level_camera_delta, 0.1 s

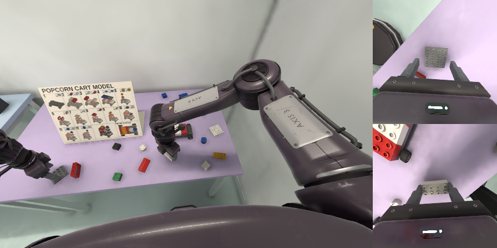R -81 626 289, 0 100 0, 74 0 -67, 63. L -601 625 199, 0 100 0, -77 0 63, 80. Base. Camera 666, 0 80 60, 100 0 0

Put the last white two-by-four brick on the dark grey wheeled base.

R518462526500514500487 L500500500500500500500 B500500500
